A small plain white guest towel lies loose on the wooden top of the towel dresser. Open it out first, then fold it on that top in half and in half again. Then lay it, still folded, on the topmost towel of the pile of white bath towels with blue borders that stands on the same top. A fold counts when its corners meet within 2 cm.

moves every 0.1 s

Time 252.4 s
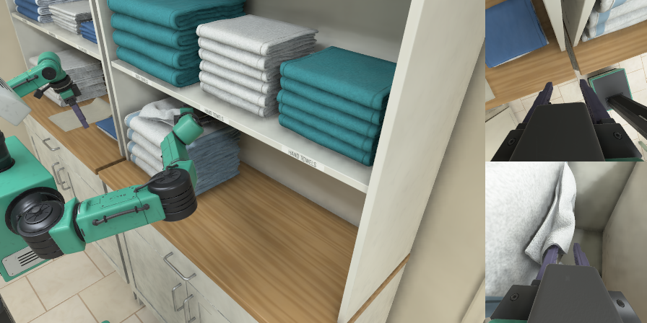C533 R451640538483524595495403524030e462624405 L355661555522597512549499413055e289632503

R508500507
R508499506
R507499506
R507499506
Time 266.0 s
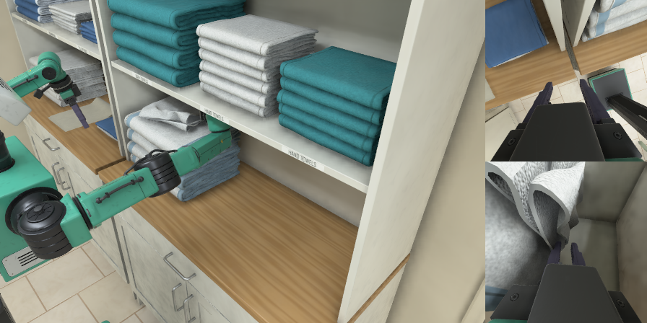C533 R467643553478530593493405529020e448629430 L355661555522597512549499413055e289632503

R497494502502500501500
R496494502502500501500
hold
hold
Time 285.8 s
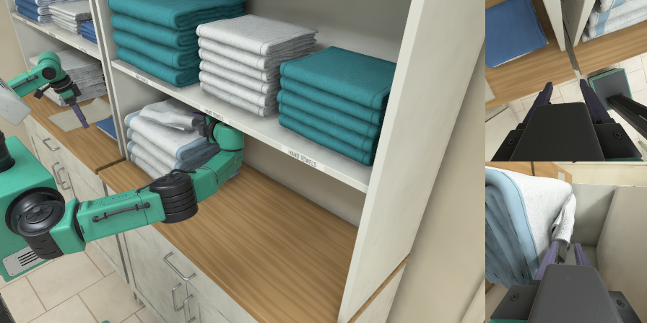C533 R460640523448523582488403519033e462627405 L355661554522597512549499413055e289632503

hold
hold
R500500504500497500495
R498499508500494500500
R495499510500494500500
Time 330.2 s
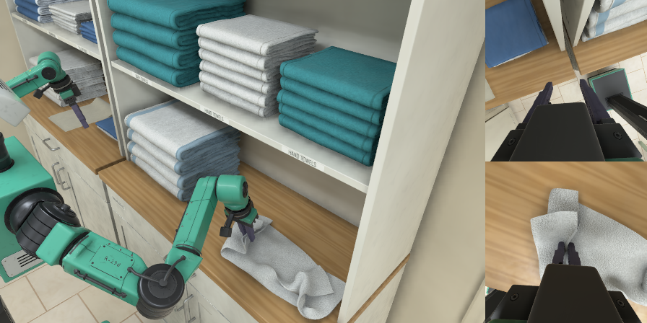C533 R504699449519595525586496448008e457658371 L355661554522597512549499413055e289632503

R496493502500500501500
R493483504500501502500
R488478507501502502500
R485476509501503502500
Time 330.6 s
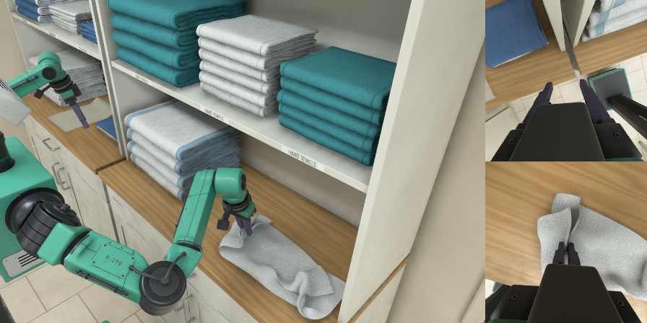C533 R501693451518595526585499447007e458658372 L355661555522597512549499413055e289632503

R482477511500504501500
R480478513500505501500
R477480514500505501500
R477481514500505500500
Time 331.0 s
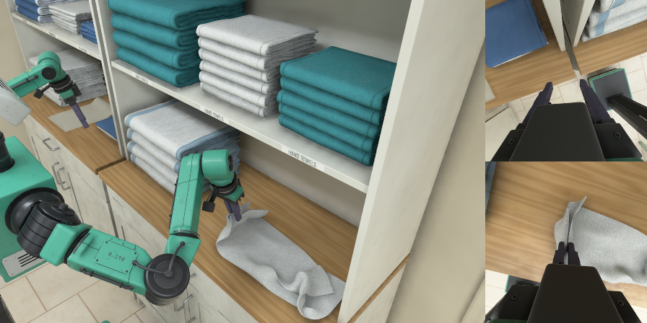C533 R493684457518595525581500441007e459657378 L355661554522597512549499413055e289632503

R485488509500504500500
hold
hold
hold
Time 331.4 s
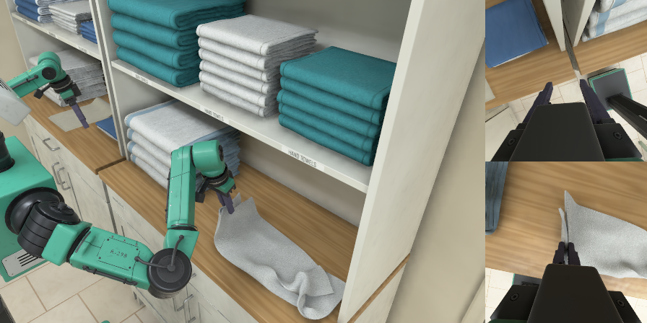C533 R489681459519595524579500438007e460657381 L355661554522597512549499413055e289632503

R500499499
hold
hold
hold
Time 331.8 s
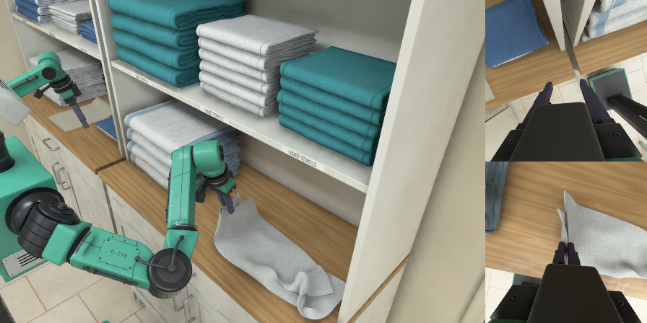C533 R489681459519595524579500439007e460657381 L355661554522597512549499413055e289632503

hold
hold
hold
R489505507501502499500
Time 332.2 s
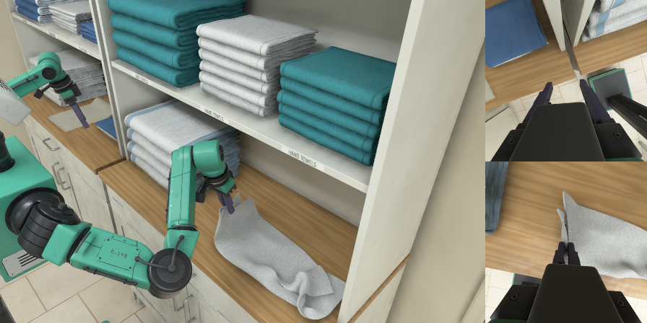C533 R489681459519595524579500439007e460657381 L355661554522597512549499413055e289632503

R478510515502503499500
R474512518502503499500
R474512518501503499500
R476513517501503499500
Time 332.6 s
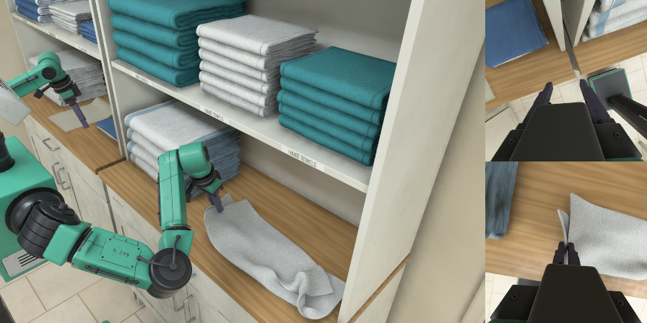C533 R479686467522594525576500435007e458662385 L355661554522597512549499413055e289632503

R478514516501503499500
R480514514501503500500
R482514514501503500500
R484514514501502500500
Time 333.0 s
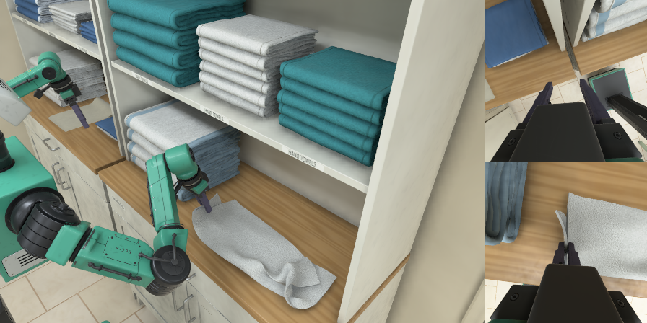C533 R471693473523594525573500432007e456666390 L355661554522597512549499413055e289632503

R485514512500502500510 L500499497
R489508508500501500500 L504500491500500501500
R494501505501500500527 L507501484
R496497503 L509501481500500501500
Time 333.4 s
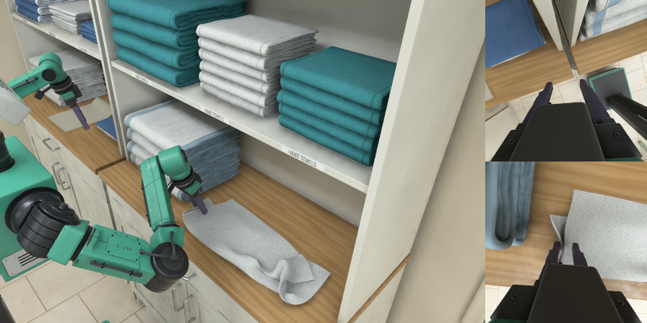C533 R466696478524594525572500431034e454668394 L357661551521597512549500413055e288632503

R496496502500500500516 L509500480499500501500
R496496502 L509501480499500502500
R497495502500500500508 L511501480
R500485497500498500500e505492500 L519500475499501500500
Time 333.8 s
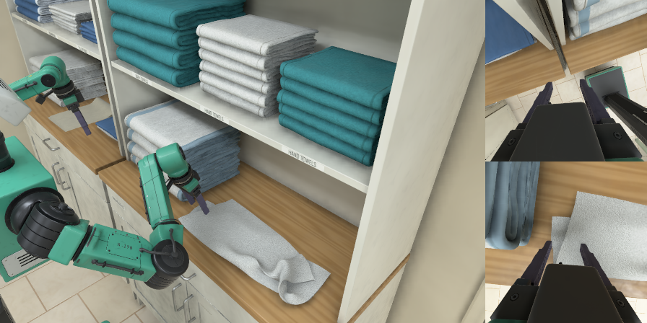C533 R465695479524594524572500431058e454668396 L361662543519598511549500413055e289632503

R505474490500496500505e511483493 L528500468499502500500
R514474480500495501500e516475480 L535501463500503500500
R523480471500495501504e513478470 L539502460500503499500
R531486464499494501500e508483464 L541504458500503499500
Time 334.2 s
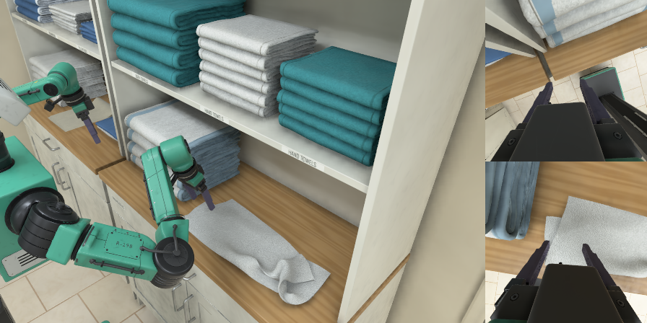C533 R470685472522594526576500436067e459659388 L375663529520598510546500411055e295630508

R536490461499493501505 L542505457500503498500
R539492459499493501500 L543506457500503498500
R540494457499493501500 L544506456500503498500e541492519
R541496457498493501500 L544507456500503498500e546492517
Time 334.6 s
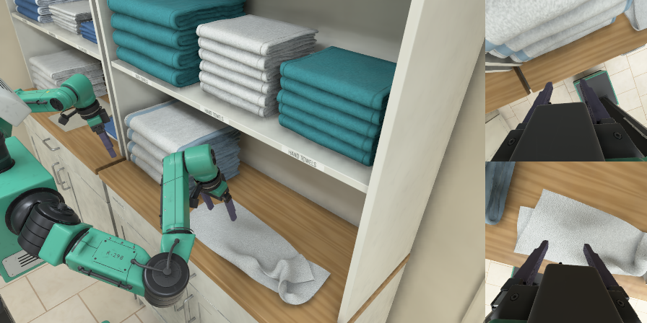C533 R487682455518595527583500444072e460653372 L393666511521597510543500409055e309627517

R541497459498493501500 L544508457501503497500e550492513
R540498461499493501500 L544509457501503497500
R539499462499493500503 L545509458501503496500
R538500464498493500500 L545510459500504496500
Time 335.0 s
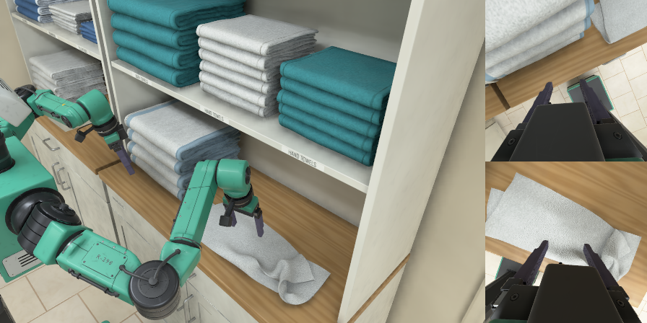C533 R504682438514595527588500453074e458647362 L412669493525596511539501408055e333625521

R536501466498493500500 L546511461500504496504
R533502469499493500500 L547511465501503495500
R530502472499494500500 L548511468501503494511e549502485
R526502475499495499500 L550512473501504494500e543502483
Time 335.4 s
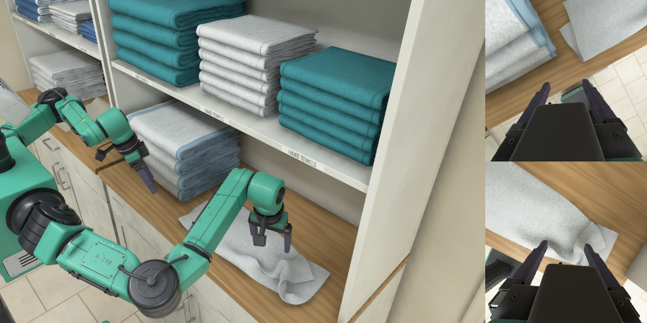C533 R519683425510596527593501463075e458646363 L433675478530595511534500406066e356625517

R522503479499496499500 L551512478502504494508
R518503484499497499500 L550512486502504494500
R514502488499497499500 L548512493501504494500
R509501490 L545512502501503494500
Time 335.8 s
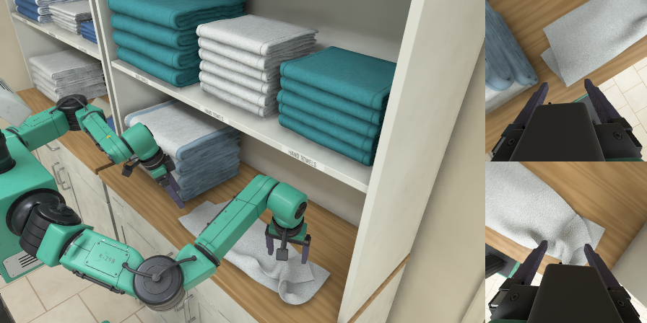C533 R528684417508596526595501468075e460646366 L454680471536592511529500404074e372628508

R505500493500499499500 L542511509501502495500
R502500496 L539511516501502496500
R501499498 L537510521501502496500e513506487
L536510524501502496500
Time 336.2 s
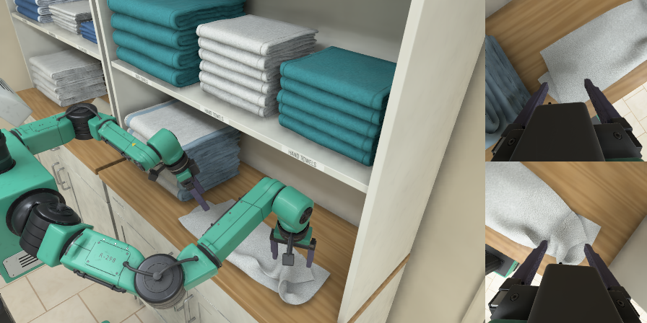C533 R530685415509596527595500469075e460646367 L471685476541591511526500403074e379631501

L533510524501502497500
L520506516
L507501508
hold
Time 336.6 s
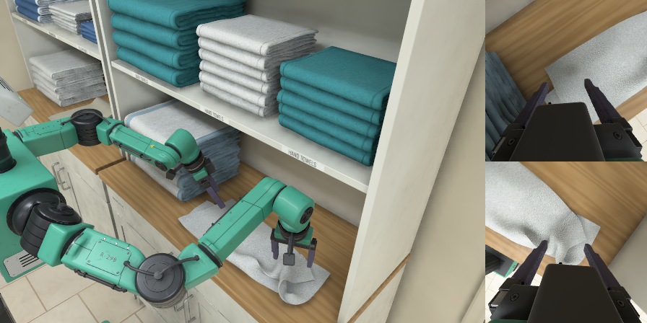C533 R531685415509596526595500469075e460645367 L481688482543590510524500403074e383633497

R497499500500499500500
R498499500
L499499501
hold
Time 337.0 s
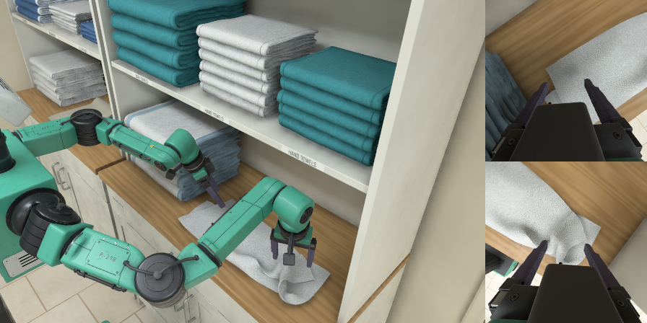C533 R530685415508596526595500470075e460646367 L481688482543590511524500403074e383633497

hold
R497498500
L497498501
R497498500
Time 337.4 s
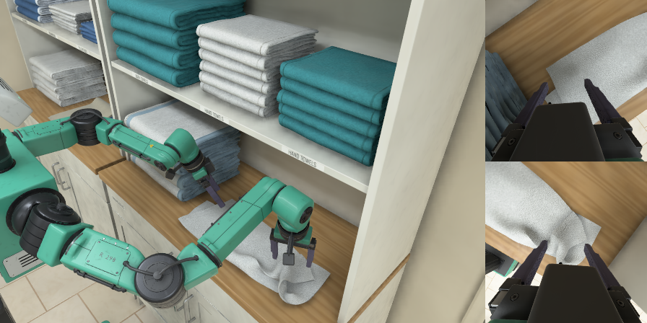C533 R530685415508596526595500470075e460645367 L481688483543589511524500403074e383633497

hold
hold
hold
R502501501501510500495 L501501503500497498496
R505502501501519499490 L503502506500494496491
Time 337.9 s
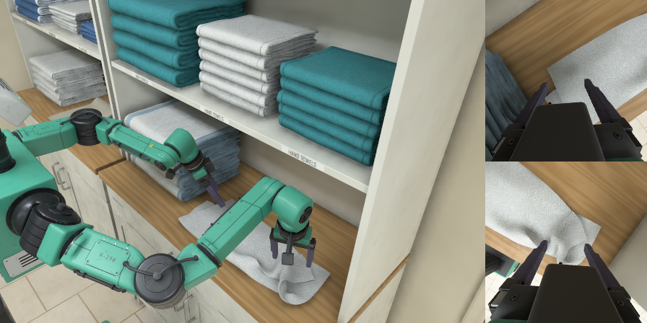C533 R531685415510596526593500465075e460646366 L481688483544589512526500403072e383634497

R507503501501522499500 L504503507500492496500
R507503501502522499496 L504503507500492495496
R507503501502523499500 L504503508500492495500
R506502500502523499496 L503502508499492495495
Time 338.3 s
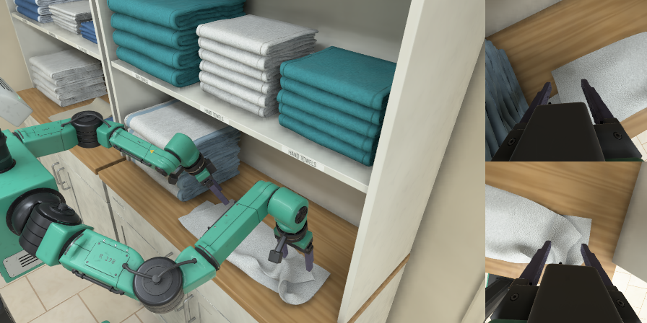C533 R534687416519595524577500436061e459647365 L483690487548586517537498407061e383635497

R506503500502522499500 L503502508499492496500
R507503500502522499495 L503503508500493496496
R506505500502521499500 L504504507501493496500
R505508500501519499500 L503506507500493496500
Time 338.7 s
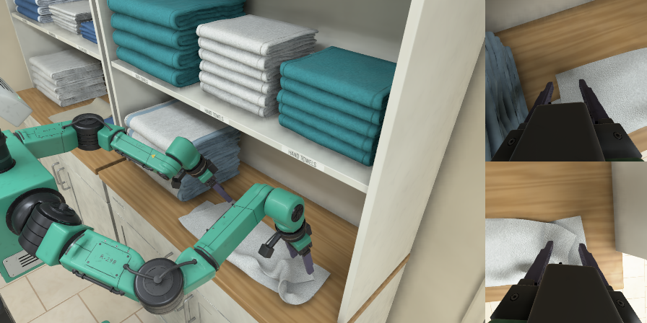C533 R538689416527594519552502415052e459649366 L485692490551583522547495412052e383637497

R503511500501515499500 L502509505500495496500
R502515500501511499500 L501512504500496497500e502505497
R501518500501507499500e499505501 L500514503500497498500
R500519499500504500497e499503501 L500514501500498499497
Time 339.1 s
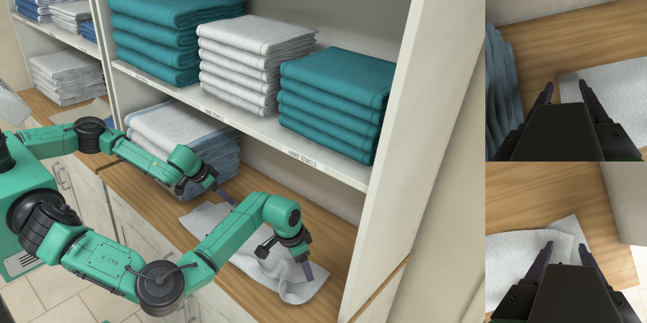C533 R539695416531594515536503407052e459651367 L487697492552581526553493415052e383640496

R499518499500502500500 L499514500500500500497
R498515500500501500489 L499513500500500500485
R498507502 L499507499500500499500
R497503503500500500490 L500502497499500499490
